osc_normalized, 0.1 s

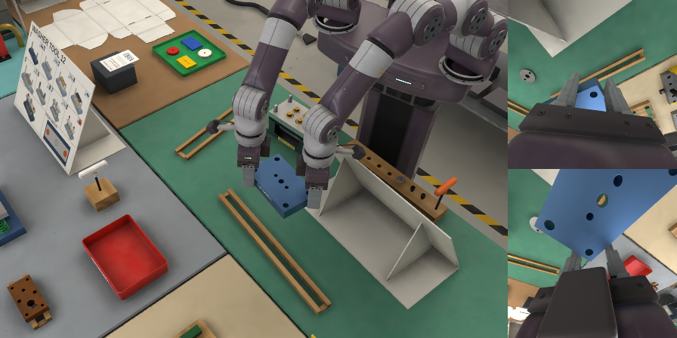R 581 -117 1063, -1 -2 -100, 86 50 -2, 47. L 546 43 1062, -1 1 -100, 86 51 0, 47. Base. Camera 1240 362 1974, -55 -39 -74, -58 81 0

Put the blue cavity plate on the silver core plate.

[0.000, 0.000, 0.000, 0.000, 0.000, 0.000, 0.07, 0.000, 0.000, 0.000, 0.000, 0.000, 0.000, 0.06, 0.001, -0.002, 0.000]
